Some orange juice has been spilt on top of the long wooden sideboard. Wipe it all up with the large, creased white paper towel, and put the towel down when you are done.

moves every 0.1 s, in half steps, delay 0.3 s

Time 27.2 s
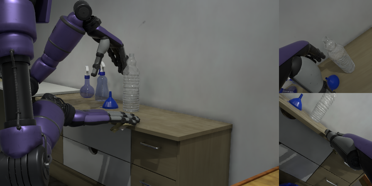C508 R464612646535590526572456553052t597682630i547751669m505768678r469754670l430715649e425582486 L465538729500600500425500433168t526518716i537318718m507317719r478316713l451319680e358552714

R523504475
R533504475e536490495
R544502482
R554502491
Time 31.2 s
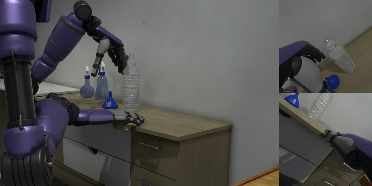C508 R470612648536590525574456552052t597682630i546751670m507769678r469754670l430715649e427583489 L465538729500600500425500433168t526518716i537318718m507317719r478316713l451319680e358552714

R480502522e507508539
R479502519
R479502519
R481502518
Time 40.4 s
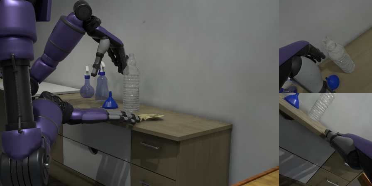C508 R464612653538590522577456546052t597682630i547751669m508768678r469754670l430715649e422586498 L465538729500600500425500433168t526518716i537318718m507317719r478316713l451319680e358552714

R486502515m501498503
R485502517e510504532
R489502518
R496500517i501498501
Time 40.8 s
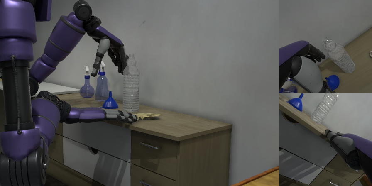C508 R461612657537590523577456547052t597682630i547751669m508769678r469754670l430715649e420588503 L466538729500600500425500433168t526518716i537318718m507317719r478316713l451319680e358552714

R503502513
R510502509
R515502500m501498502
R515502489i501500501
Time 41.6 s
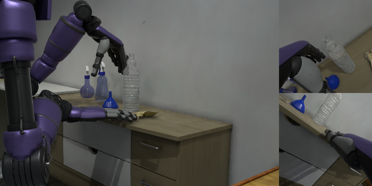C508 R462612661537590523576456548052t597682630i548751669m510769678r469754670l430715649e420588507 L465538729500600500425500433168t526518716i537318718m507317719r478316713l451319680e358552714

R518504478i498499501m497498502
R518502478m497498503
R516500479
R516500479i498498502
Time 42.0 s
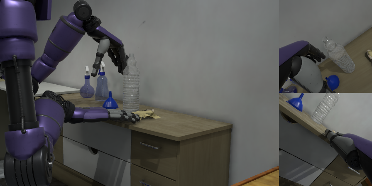C508 R465612657537590523576456549052t597682630i549752669m509769678r469754670l430715649e423587503 L465538729500600500425500433168t526518716i537318718m507317719r478316713l451319680e358552714

R515502481
R520504480
R537506470m498497502e532490488
R555508456
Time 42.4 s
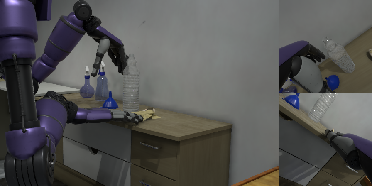C508 R469612654537590523576457549052t597682630i547751670m508769679r469754670l430715649e426586499 L465538729500600500425500433168t526518716i537318718m507317719r478316713l451319680e358552714

R564506450
R565504449e548476465
R563506448
R563506446m498497504e543474468
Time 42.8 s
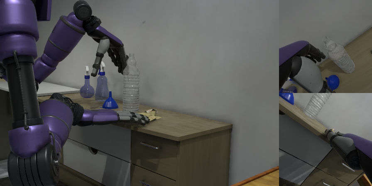C508 R477613647537590523575456549052t597682630i547752668m508769677r469754670l430715649e430583492 L465538729500600500425500433168t526518716i537318718m507317719r478316713l451319680e358552714

R561504446i498498503m498497504
R557498448e541474476
R536472466496506507500
R512442485493506511500m498497504
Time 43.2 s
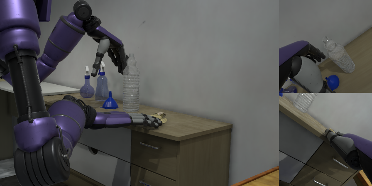C508 R490613637537590524575456549052t597682630i547752668m508769677r469754670l430715649e439576480 L465538729500600500425500433168t526518716i537318718m507317719r478316713l451319680e358552714

R505416495491504510500i501500500m500500501e544506553
R511406497491504510500i501501498m501502498
R524402496491502512500i501501498m502502497e565500568
R528398497491500512500
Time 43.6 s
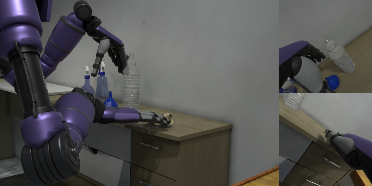C508 R496605631533592522578461549050t597682630i545750671m506766681r469754670l430715649e446571474 L466538729500600500425500433168t526518716i537318718m507317719r478316713l451319680e358552714

R526406496491500510500
R518428494492502506500e555494566
R511458497
hold
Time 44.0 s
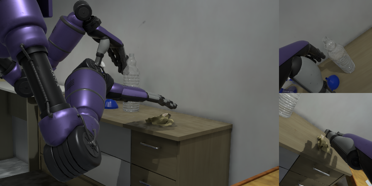C508 R500585630524596516581471551051t597682630i546751669m508768678r469754670l430715649e458570484 L466538729500600500425500433168t526518716i537318718m507317719r478316713l451319680e358552714

hold
R499498498
R499498498500500500500
hold
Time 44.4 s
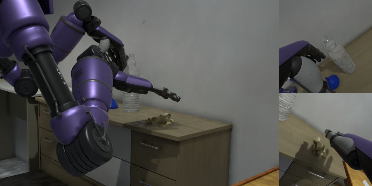C508 R502578629522597514582474551052t597682630i546751669m508768678r469754670l430715649e465569491 L465538729500600500425500433168t526518716i537318718m507317719r478316713l451319680e358552714

hold
hold
hold
hold
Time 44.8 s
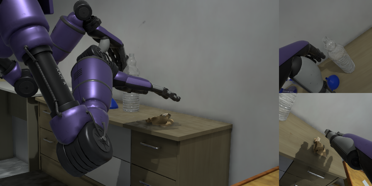C508 R502578629522597513582474551052t597682630i546751669m508768678r469754670l430715649e465569491 L466538729500600500425500433168t526518716i537318718m507317719r478316713l451319680e358552714

hold
hold
hold
hold
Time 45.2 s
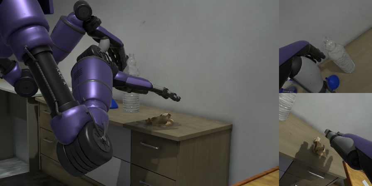C508 R502578629522597513582474551052t597682630i546751669m508768678r469754670l430715649e465569491 L466538729500600500425500433168t526518716i537318718m507317719r478316713l451319680e358552714

hold
hold
hold
hold
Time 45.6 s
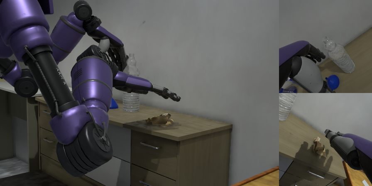C508 R502578629522597513582474551052t597682630i546751669m508768678r469754670l430715649e465569491 L466538729500600500425500433168t526518716i537318718m507317719r478316713l451319680e358552714

done
